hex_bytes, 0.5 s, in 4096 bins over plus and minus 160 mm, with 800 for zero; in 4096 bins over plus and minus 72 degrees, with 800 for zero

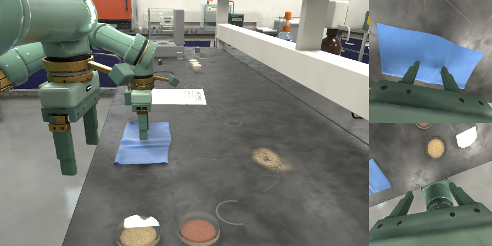R -165 229 431, 0 100 0, -5 0 -100, 90. L -107 329 744, 0 100 0, 7 0 -100, 54. Camera 363, 0 38 92, 100 -1 0

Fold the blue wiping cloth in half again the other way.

8007FF8008008008002D88077FD8C37FF7FF838813
